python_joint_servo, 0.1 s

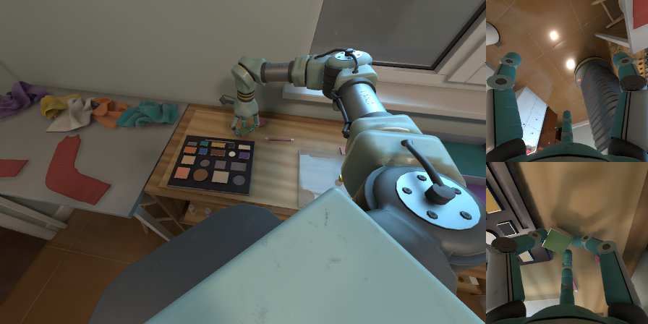R joints 82 49 -98 79 -119 89 -92, 550 -364 46, 0 -1 -100, 12 -99 1, 34, tips 0 -42 146, 14 8 145, -14 8 145. L joints 131 70 -111 86 -131 139 -83, 426 510 342, -1 0 -100, 70 -71 0, 142, tips 0 82 147, 71 -41 147, -71 -41 147. Torso joints 354. Base. Head -34 54. Camera 87 -40 599, 48 -33 -81, -56 -83 0
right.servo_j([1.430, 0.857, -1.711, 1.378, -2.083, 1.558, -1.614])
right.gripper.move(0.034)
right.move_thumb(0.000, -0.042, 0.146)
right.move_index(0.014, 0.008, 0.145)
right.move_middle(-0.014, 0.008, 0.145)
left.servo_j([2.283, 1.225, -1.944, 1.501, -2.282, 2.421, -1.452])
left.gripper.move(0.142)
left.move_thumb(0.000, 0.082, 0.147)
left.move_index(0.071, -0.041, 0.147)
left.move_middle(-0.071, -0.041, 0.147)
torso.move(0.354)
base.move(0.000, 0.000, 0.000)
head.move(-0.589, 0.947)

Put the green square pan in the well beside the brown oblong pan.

right.servo_j([1.453, 0.868, -1.682, 1.599, -2.147, 1.645, -1.216])
right.gripper.move(0.019)
right.move_thumb(0.000, -0.035, 0.144)
right.move_index(0.013, 0.004, 0.144)
right.move_middle(-0.013, 0.004, 0.144)
